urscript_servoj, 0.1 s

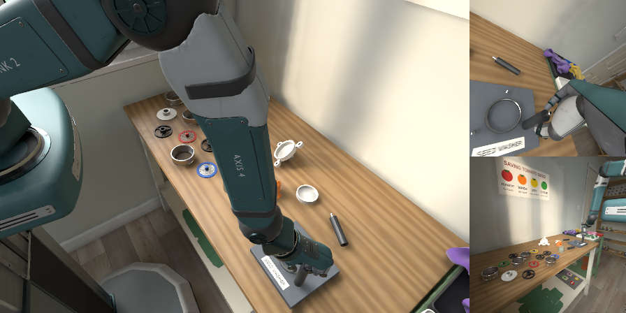R joints 34 59 109 -25 0, 507 -287 102, 0 0 -100, 83 -56 0, 20, tips 15 22 124, 15 71 125, 6 44 74. Torso joints 823. Camera 259 -436 718, 30 62 -72, 90 -43 0
servoj([0.5978, 1.0286, 1.9110, -0.4436, -0.0032])
rq_move(202)
set_thumb([0.015, 0.022, 0.124])
set_index([0.015, 0.071, 0.125])
set_middle([0.006, 0.044, 0.074])
set_torso([0.823])

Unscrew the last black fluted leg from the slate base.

rq_move(223)
set_thumb([0.015, 0.027, 0.124])
set_index([0.015, 0.065, 0.125])
set_middle([0.006, 0.043, 0.074])
